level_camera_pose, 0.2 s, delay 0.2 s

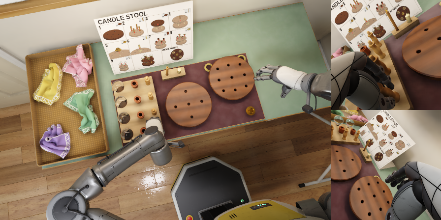R 413 826 242, 0 100 0, -74 0 68, 104, tips 9 -10 133, 25 112 135, 6 113 135, -11 113 131. L -32 1014 96, 0 100 0, 30 0 -95, 14, tips 16 -33 134, 26 -62 136, 7 -65 135, -11 -44 65. Base. Camera 1087, 0 98 18, 100 0 0
R603706310500600500426500568104t500500500i500500500m500500500r500500500 L492754274500600500530500405014t500500500i500500500m500500500r500500500 B500500500

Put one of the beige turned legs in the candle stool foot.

L492753274500600500530500405000t501486496i498509497m499507497r500499496
